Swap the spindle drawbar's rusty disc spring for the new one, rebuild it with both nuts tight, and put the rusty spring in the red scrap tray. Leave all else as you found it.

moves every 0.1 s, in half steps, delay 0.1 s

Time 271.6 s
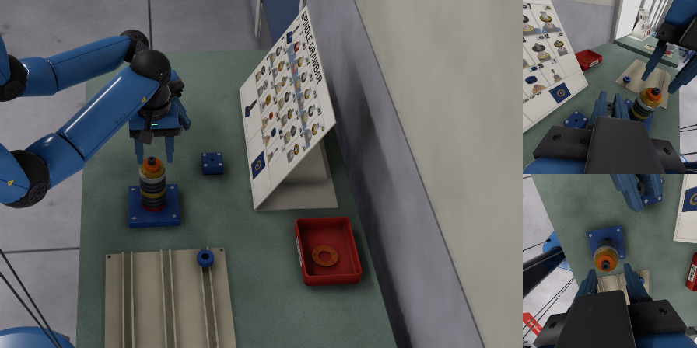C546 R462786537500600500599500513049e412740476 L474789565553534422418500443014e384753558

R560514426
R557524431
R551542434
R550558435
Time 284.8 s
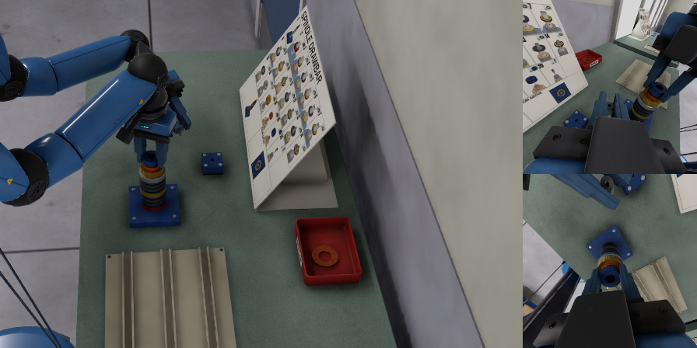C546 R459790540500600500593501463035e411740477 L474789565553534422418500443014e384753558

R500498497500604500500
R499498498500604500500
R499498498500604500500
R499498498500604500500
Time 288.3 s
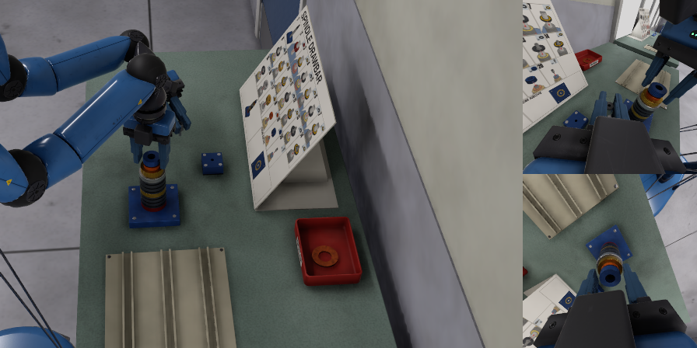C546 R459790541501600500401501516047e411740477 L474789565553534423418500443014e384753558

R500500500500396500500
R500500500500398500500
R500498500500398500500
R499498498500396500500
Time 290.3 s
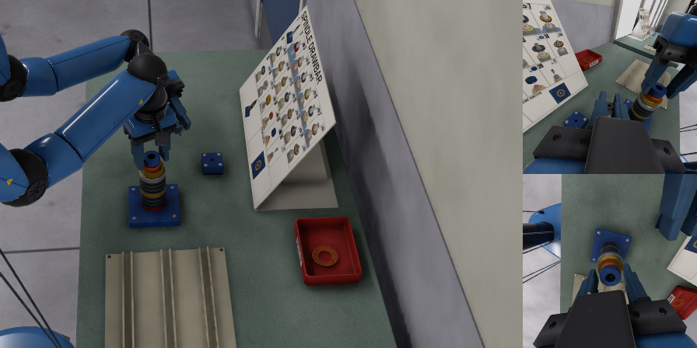C546 R459790540499600500579501561047e411740477 L474789565553534423418500443014e384753558

R500498500500398500500
R500500500500396500500
R500500500500396500500
R500500500500396500500
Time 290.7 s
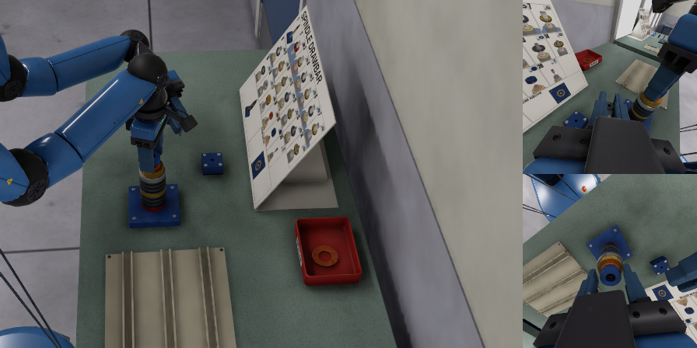C546 R460790540500600499513501599047e411740477 L474789565553534423418500443014e384753558

R500500500500400500500
R499500498500422500500
R500498500500450500500
R500498500500476500500
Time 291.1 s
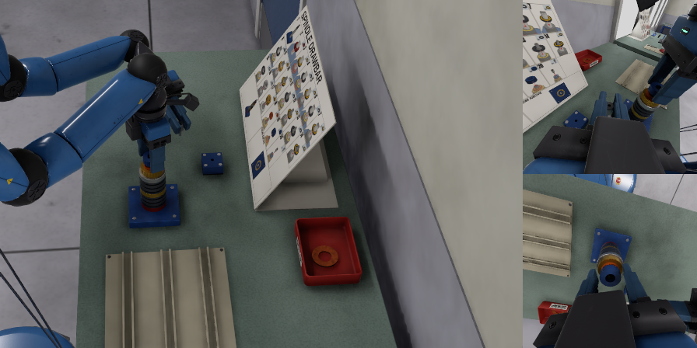C546 R460790540500600499445501583047e411740477 L474789565553534423418500443014e384753558

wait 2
R500500500500500500460
R500500500500500500460
R500500500502500499460
hold
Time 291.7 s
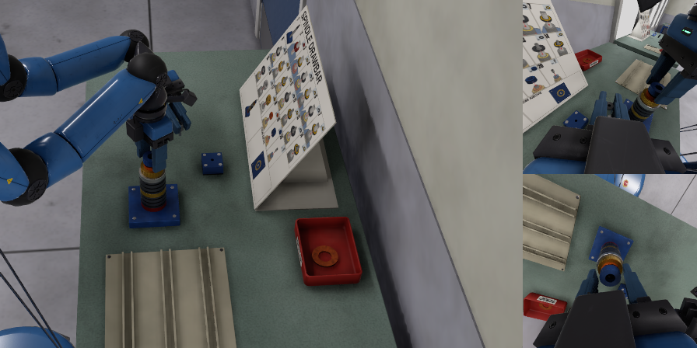C546 R460790541500600499436501577047e411740477 L474789565553534423418500443014e384753558

hold
R499498498500500500464
R499498498500502500500
R499498498500514500500
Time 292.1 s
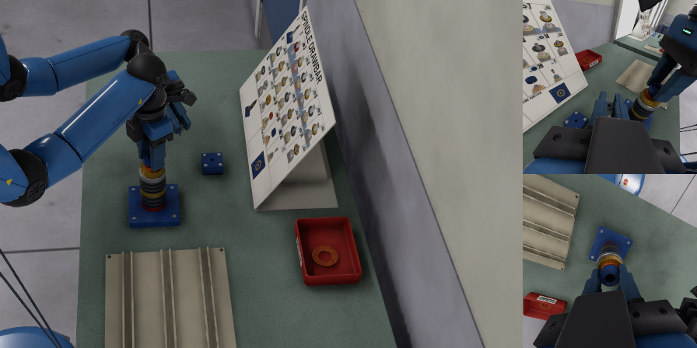C546 R460790541501600500436501577035e411740477 L474789565553534423418500443014e384753558

R499498498501532502500
R499500498501562502500
R500500500500588500500
R499498498500600500500
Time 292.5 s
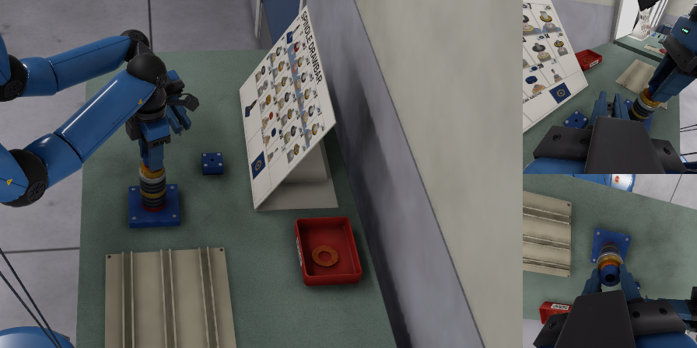C546 R460790540500600500458501591035e411740477 L474789565553534423418500443014e384753558

R499498498501604502500
R499498498501604502500
R499498498500604500500
R499498498500604500500
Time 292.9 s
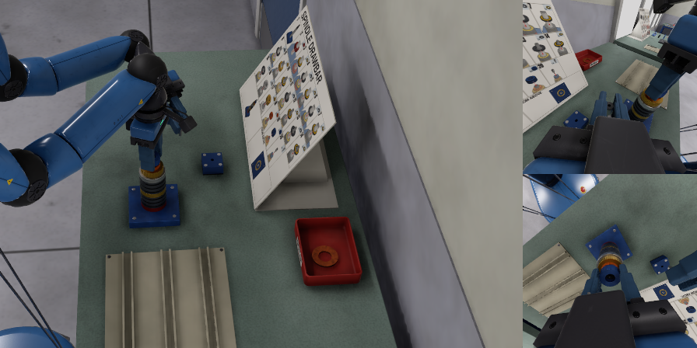C546 R460790540500600500534500594035e411740477 L474789565553534422418500443014e384753558

R499498498500604500500
R499498498500602500500
R499498498500602500500
R499498498500604500500
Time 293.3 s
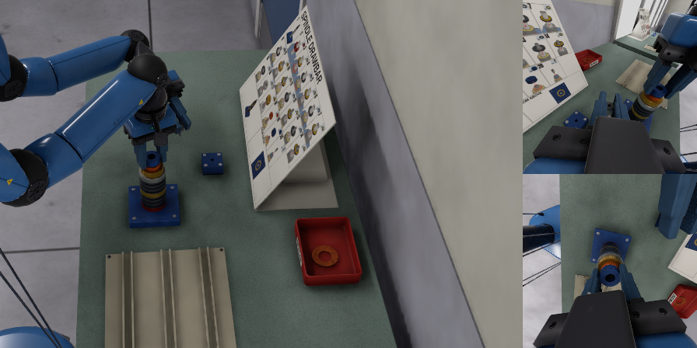C546 R459790540500600500591500542035e411740477 L474789565553534423418500443014e384753558

R499498498500604500500
R499498498500604500500
R499498498500604500500
R499498498500604500500
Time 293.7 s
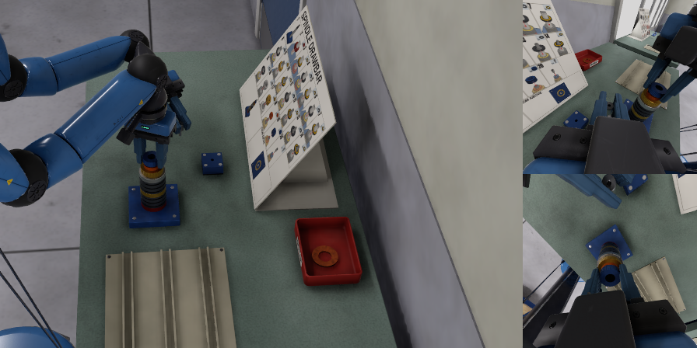C546 R459790540500600500593501464035e411740477 L474789565553534423418500443014e384753558

R499498498500602500500
R499498498500604500500
R499498498500604500500
R499498498500604500500
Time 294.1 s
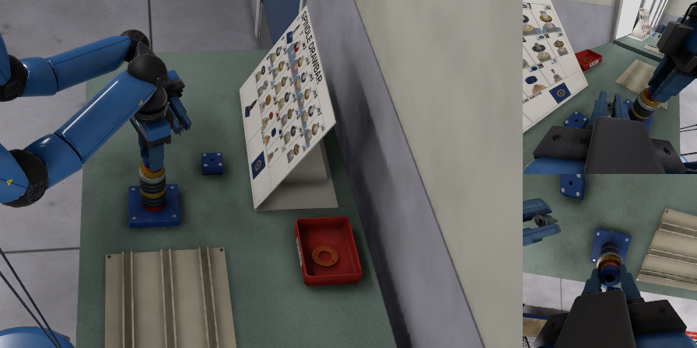C546 R459791540500600501540501408035e411740477 L474789565553534423418500443014e384753558

R499498498500604500500
R499498498500604500500
R499500498500602500500
R500500500500604500500
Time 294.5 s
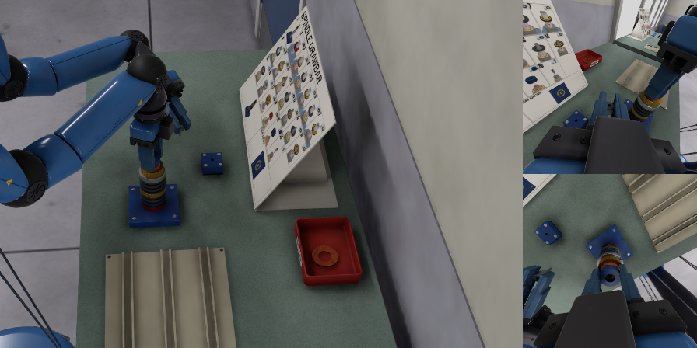C546 R459791541500600501463501407035e411740477 L474789565553534423418500443014e384753558

R500500500500604500500
R499500498500604500500
R499500498500604500500
R499500498500604500500
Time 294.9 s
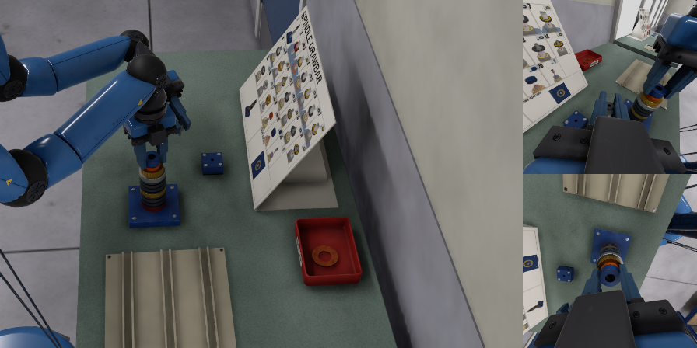C546 R459791541501600500408501461035e411740477 L474789565553534423418500443014e384753558

R499500498500600500500
R499500498500578500500
R499498498500550500500
R499498498500524500500
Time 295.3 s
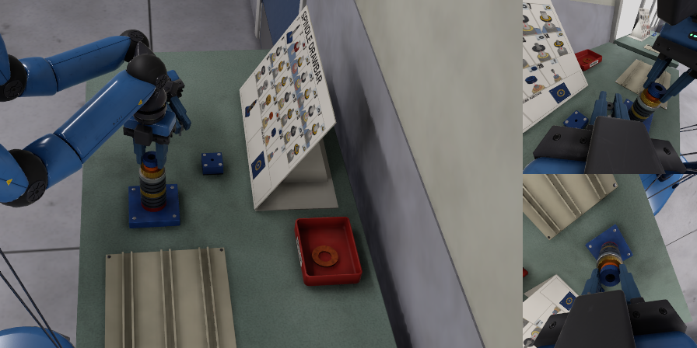C546 R460791541501600500405501531035e411740477 L474789565553534423418500443014e384753558

hold
hold
R499498498500500500514
R499498498500500500512
hold
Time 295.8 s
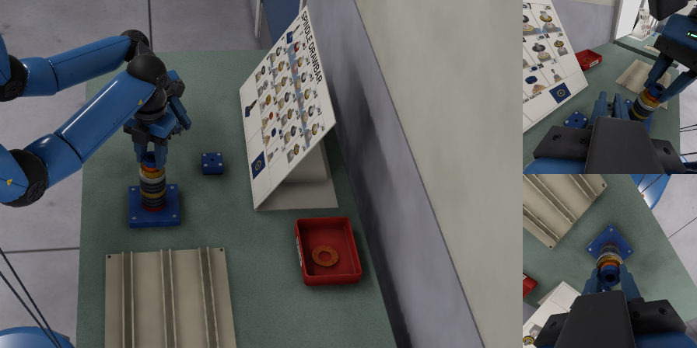C546 R460791541501600500409501541035e411740477 L474789565553534423418500443014e384753558

hold
hold
R500500500500486500500
R500500503500468500500
